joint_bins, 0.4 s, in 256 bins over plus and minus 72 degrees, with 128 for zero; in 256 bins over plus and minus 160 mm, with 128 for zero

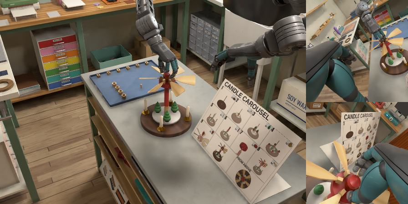R joints 79 40 -103 104 109 -49 -58, 411 -46 270, 0 -1 -100, -33 95 -1, 42, tips 15 18 124, 24 75 125, 6 75 125, -10 40 66. L joints 44 103 -48 120 137 -53 -62, 400 344 460, 7 -16 -98, -40 90 -18, 96, tips 15 12 123, 21 -106 124, 4 -106 125, -13 -107 122. Torso joints 687. Base. Camera 1013 968 956, -38 -72 -58, -88 47 -1

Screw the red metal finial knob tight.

128 104 131 101 140 79 60 112 128 128 128 128 128 128 128 128 128 128 128 128 128 128 128 128 128 128 128 255 128 128 128 128 128 128 128 128 128 128 128 128 128 128 128 128
